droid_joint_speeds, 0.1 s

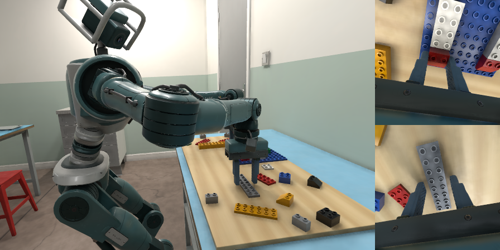R joints 62 72 -71 111 -100 86 -41, 401 -353 34, 0 0 -100, -98 20 0, 43. L joints 76 -9 -77 53 -110 93 50, 514 -88 47, 0 0 -100, -16 -99 0, 31. Torso joints 339. Base. Camera 80 -852 325, 28 94 -21, 95 -30 -5

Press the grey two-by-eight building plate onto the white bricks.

[-0.06, -0.01, -0.03, -0.01, -0.04, -0.07, 0.01, 0.98, 0.00, -0.07, -0.02, -0.18, -0.01, -0.06, -0.10, 0.99, 0.001, 0.000, 0.000, 0.00]
